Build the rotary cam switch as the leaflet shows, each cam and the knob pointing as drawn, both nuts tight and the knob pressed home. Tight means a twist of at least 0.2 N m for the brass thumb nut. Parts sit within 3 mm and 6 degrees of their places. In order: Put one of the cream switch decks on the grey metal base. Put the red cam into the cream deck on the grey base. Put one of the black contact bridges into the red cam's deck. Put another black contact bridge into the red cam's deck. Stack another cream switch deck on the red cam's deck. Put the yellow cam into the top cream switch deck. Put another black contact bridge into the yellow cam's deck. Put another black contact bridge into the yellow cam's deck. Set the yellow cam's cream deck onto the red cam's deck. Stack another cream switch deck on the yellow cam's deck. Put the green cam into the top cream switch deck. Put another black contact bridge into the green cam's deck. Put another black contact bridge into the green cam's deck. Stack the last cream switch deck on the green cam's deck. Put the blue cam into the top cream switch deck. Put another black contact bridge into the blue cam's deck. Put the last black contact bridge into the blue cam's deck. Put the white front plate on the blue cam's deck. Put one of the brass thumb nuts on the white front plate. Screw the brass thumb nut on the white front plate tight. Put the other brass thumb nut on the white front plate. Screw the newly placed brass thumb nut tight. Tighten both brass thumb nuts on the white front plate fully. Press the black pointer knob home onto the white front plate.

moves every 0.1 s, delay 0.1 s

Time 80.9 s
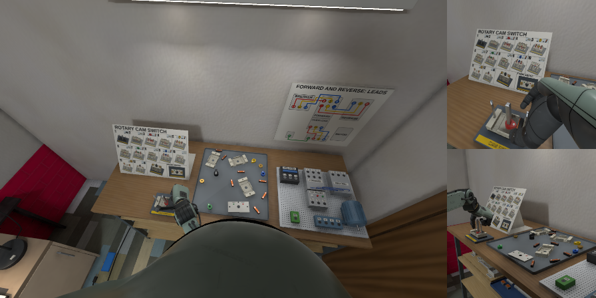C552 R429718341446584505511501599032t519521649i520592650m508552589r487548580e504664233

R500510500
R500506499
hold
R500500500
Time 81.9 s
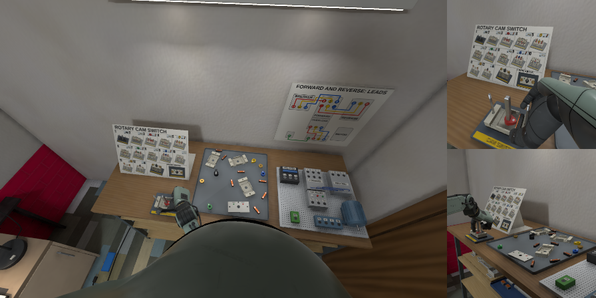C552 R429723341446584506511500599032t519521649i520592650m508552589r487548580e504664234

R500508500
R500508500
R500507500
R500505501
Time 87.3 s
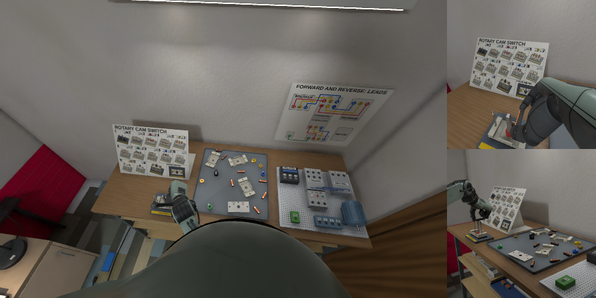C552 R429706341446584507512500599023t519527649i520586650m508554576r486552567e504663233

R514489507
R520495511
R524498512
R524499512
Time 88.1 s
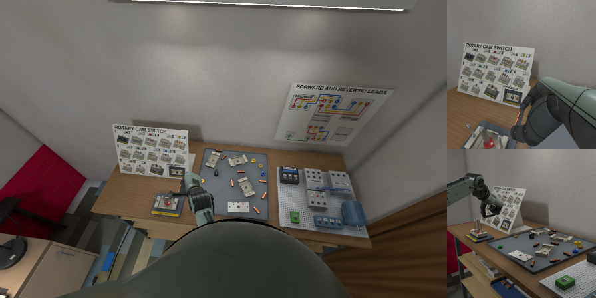C552 R446701349446584507514500599023t519527649i520586650m508554576r486552567e501663232

R533515508500509499500
R533515508500510499500
R533516508500510499500
R533516509500510499500
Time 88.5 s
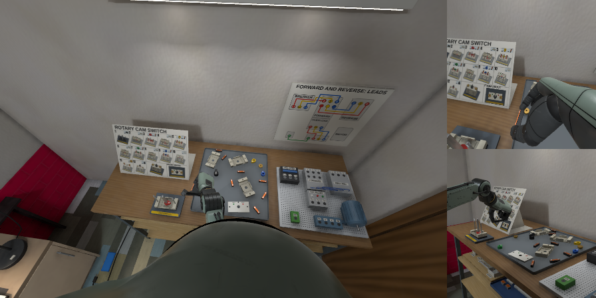C552 R460708353447584514527501596023t519527649i520586650m508554576r486552567e500663230

R534516508500510499500
R534515508501509499500
R533515508501509499500
R531515508500509499500
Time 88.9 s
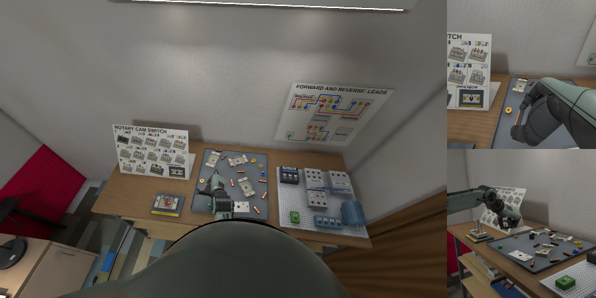C552 R476715357450584521540501592023t519527649i520586650m508554576r486552567e498663229

R527514508500508499500
R522512507500507499500
R515511504500505499500
R508511502500503500500
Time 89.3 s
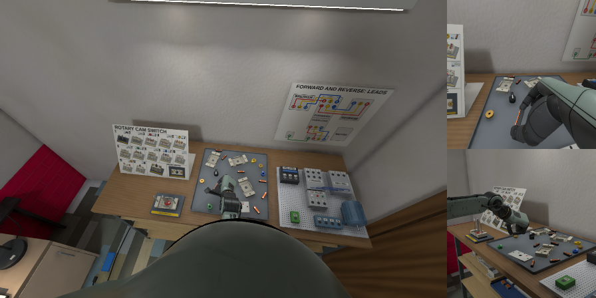C552 R488721360453584527550500587023t519527649i520586650m508554576r486552567e497663231

R504511501
R502511500
R500512500
R500513500
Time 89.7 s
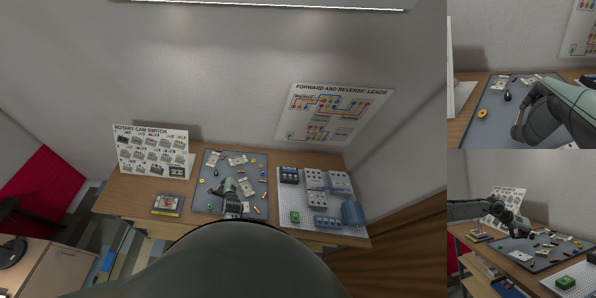C552 R490726361453584528552501585023t519527649i520586650m508554576r486552567e496664233

R500513500
R500512500
R500511500
R500509500
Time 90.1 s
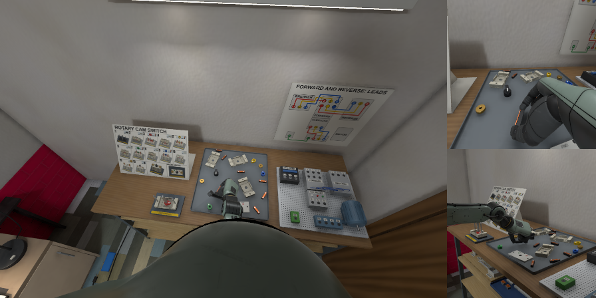C552 R490732361454584528552500585023t519527649i520586650m508554576r486552567e497664234

R500505500
R500501500t502508498
hold
hold
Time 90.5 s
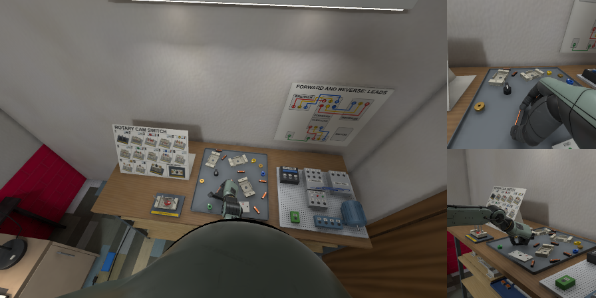C552 R490734361454584528552500585023t520527649i520586650m508554576r486552567e497664234

Rt500504499i500496499
Rt499500500i500499500
Rt499500500i500501500
Rt499499500
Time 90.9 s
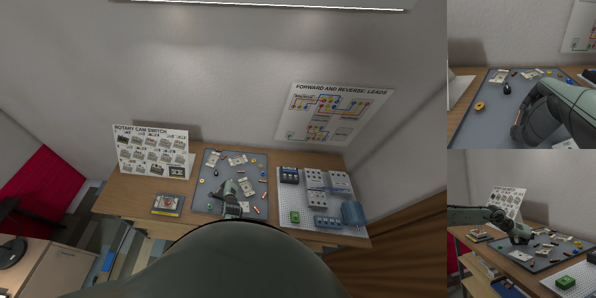C552 R490734361454584528552500585024t520527648i520586650m508554576r486552567e497664234

Ri500501500
Rt500499500i500501500
Rt500496500i500504500
Rt500495500i500505500m500499505r500498504
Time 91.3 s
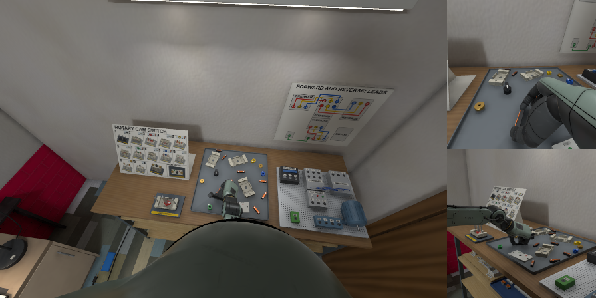C552 R490734361454584528552500585027t520525648i520588650m508554576r486552567e497664234

Ri500503500m500498508r500497507
Rm500498509r500497509
Rt500498500i500501500m500500508r500499507
Rm500501506r500500505
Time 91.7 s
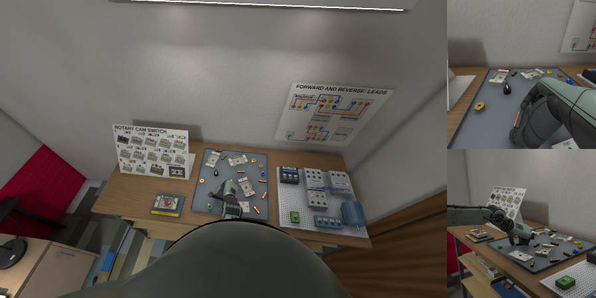C552 R490734361454584528552500585032t519521648i520592650m508551583r487549574e497664234

R500500500499500499500r500500503
R500499500498500497500
R499498501497500494500
R498498501495500491500
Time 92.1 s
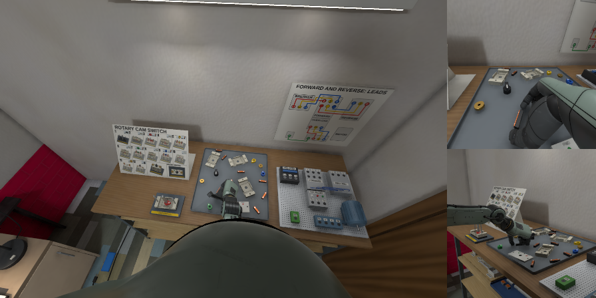C552 R490734361455585527552501585034t519520648i520593650m508552589r487549579e497664235

R497498502493500489500
R497498502492500487500
R497497503491500486500
R497498502491500486500
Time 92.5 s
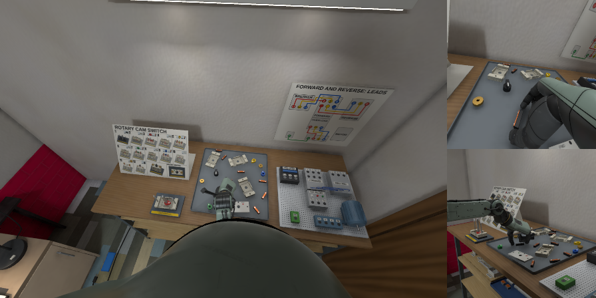C552 R490734361473595517553500585034t519520648i520593650m508552589r487549579e498664240

R497499502491499486500
R497500502491499486500
R497499503491500486500
R497500502491500486500
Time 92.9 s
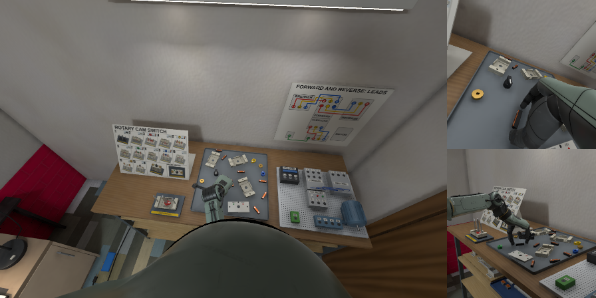C552 R490733361491599505552500585034t519520648i520593650m508552589r487549579e497664246

R496500502491500486500
R496500502491500486500
R497500502491500486500
R497501502491499486500
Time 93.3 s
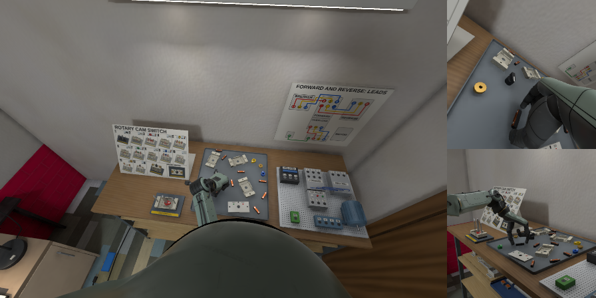C552 R490733362513599492553500585034t519520648i520593650m508552589r487549579e494663257

R497501502491499486500
R497501502491500486500
R497502502492500487500
R497502502492500488500
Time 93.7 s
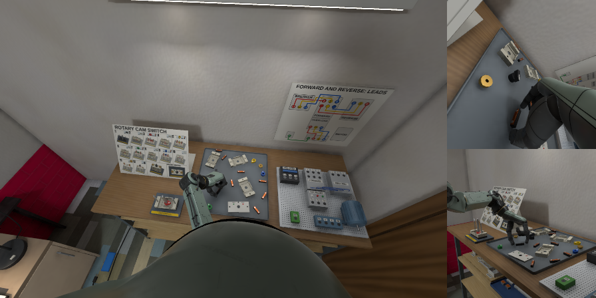C552 R489733362534592479553500585034t519520648i520593650m508552589r487549579e488661268

R498502501493500490500
R498501501496500494500
R499501501498500497500
hold
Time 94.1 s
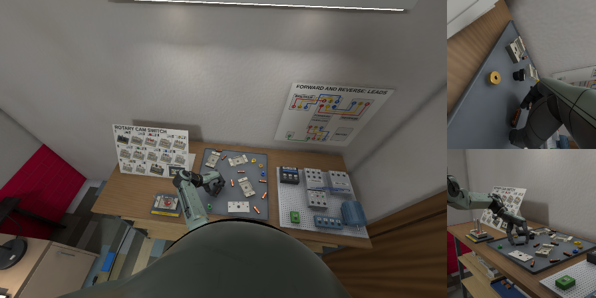C552 R489734362547583471553500585034t519519648i520593650m508552589r487549579e483658276

hold
R500499500500500500500
R500500500
R500501500
R500502500
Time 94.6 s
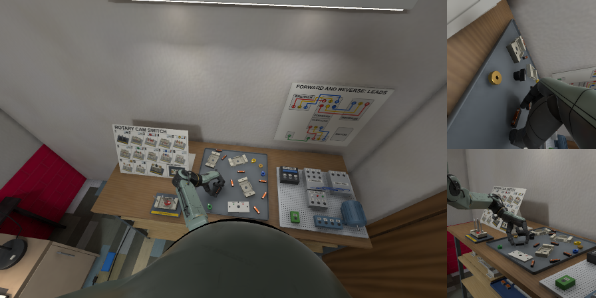C552 R489734362548583470553500585034t519519648i520593650m508552589r487549579e482658277

hold
R500501500
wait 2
Rt500504500i500497500
Rt500507500i500493500
Rt500510500i500490500
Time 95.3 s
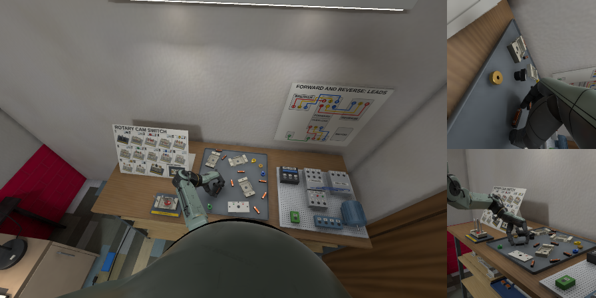C552 R489734362548583470553500585034t519520648i519593650m508552589r487549579e482658277

Rt501511500i501488500
Rt501501500i501497500
Rt501504499i501494498m500500498r500500498
Rt501507499i501491498m500500496r500500496
